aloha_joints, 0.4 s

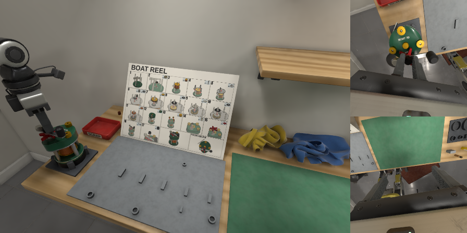R joints 131 64 -98 100 -66 115 -140, 370 -330 362, 0 0 -100, 0 -100 0, 110. L joints 118 76 -119 89 96 -89 -21, 420 472 167, 0 0 -100, -53 -85 0, 19. Torso joints 417. Base. Head 13 36. Camera 125 20 481, 79 18 -58, 23 -97 0
[2.065, 1.325, -2.073, 1.548, 1.683, -1.552, -0.368, 0.17, 2.291, 1.122, -1.704, 1.749, -1.150, 2.016, -2.440, 1.00, 0.417, 0.000, 0.000, 0.000, 0.229, 0.621]

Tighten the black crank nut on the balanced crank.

[2.016, 1.343, -2.005, 1.569, 1.666, -1.568, -1.105, 0.00, 2.291, 1.122, -1.704, 1.749, -1.151, 2.016, -2.440, 1.00, 0.417, 0.000, 0.000, 0.000, 0.228, 0.621]
